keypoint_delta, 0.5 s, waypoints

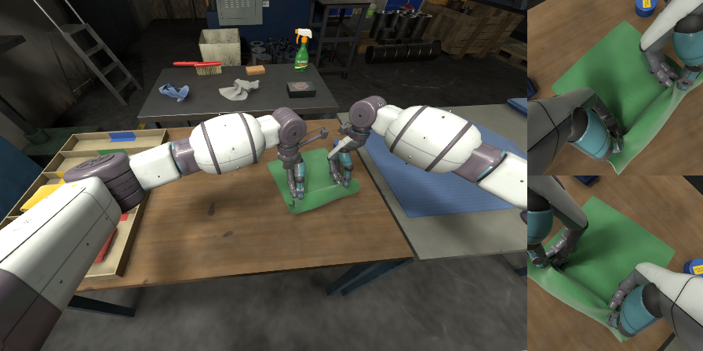R 292 572 441, 19 72 -67, -35 68 64, 2, tips 25 47 153, 31 70 154, 6 68 153. L 123 571 391, 18 72 -67, 2 -68 -73, 0, tips 23 -45 154, 31 -66 154, 6 -64 153. Base. Head -6 50. Camera 1406, 0 77 64, 100 0 0

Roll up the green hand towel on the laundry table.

R500501507495503502498497496t500525490i499484494m500494497 L498500512501500499502500499t502470488i498517493m501504498 B500500500
